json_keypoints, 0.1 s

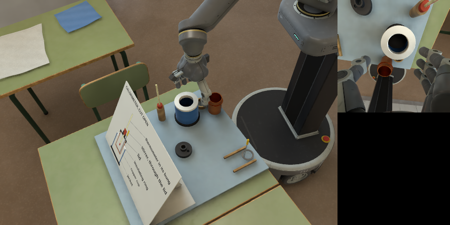R 577 136 930, 0 0 -100, 34 -94 0, 110, tips 0 -68 176, 30 65 178, 0 66 178, -30 65 178. Base. Camera 773 868 1827, -7 -59 -80, -97 23 -8
{"arm": {"points": [577.2, 136.5, 1049.9, 555.0, 197.5, 929.9, 599.6, 75.3, 930.0], "thumb": [0.0, -67.5, 176.0], "index": [30.3, 65.4, 178.2], "middle": [0.0, 65.8, 177.9], "ring": [-30.3, 65.4, 178.0]}, "base": [0.0, 0.0, 0.000]}

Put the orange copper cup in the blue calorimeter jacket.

{"arm": {"points": [533.4, 135.9, 1057.3, 510.5, 196.8, 937.2, 555.2, 74.3, 937.4], "thumb": [0.0, -68.0, 175.8], "index": [30.3, 65.8, 178.2], "middle": [0.0, 66.1, 177.9], "ring": [-30.3, 65.8, 178.0]}, "base": [0.1, 0.0, 0.000]}
